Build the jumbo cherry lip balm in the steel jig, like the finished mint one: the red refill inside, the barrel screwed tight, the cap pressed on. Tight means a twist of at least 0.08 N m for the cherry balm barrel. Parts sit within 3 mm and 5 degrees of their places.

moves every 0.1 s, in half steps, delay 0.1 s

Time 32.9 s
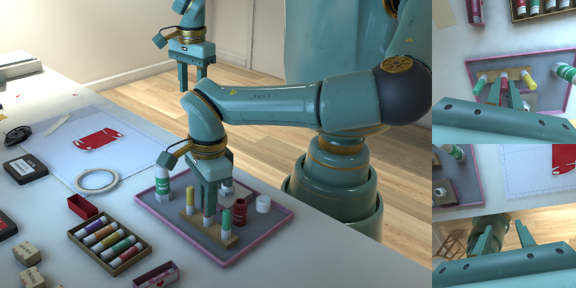C530 R485599489501600499424501565047e469531558 L496626408500600500458500591015e562553383

L502484499
L500478500
L500472500
L500468500
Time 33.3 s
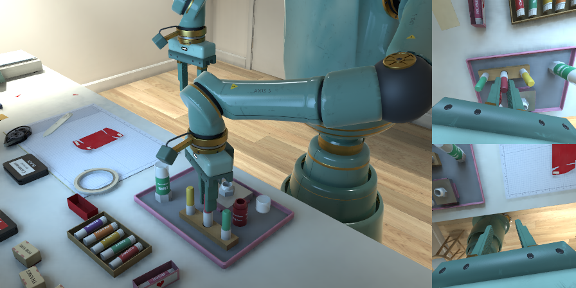C530 R485599489501600499424501565047e469531558 L496623408500600500458500591015e562551382

L503466501
L502464506
L506466513
L510472524
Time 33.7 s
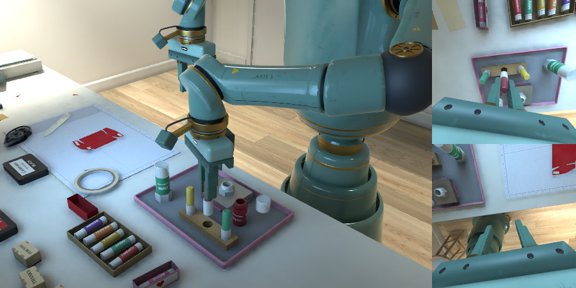C530 R485599489501600499424501565047e469531558 L497616409500600500458500591015e562548381

L514482533
L514492537
L516496541
L517498543
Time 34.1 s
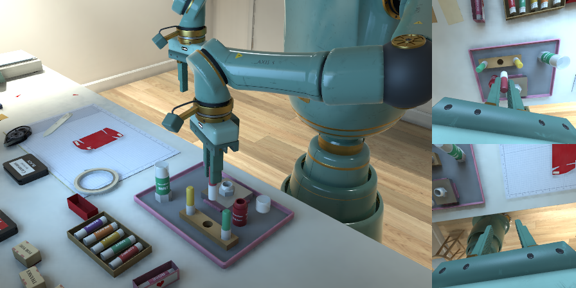C530 R485599489501600499424501565047e469531558 L499612415500600500458500591015e562546381

L516500541
L515500539
L517498539501500502500
L516498537
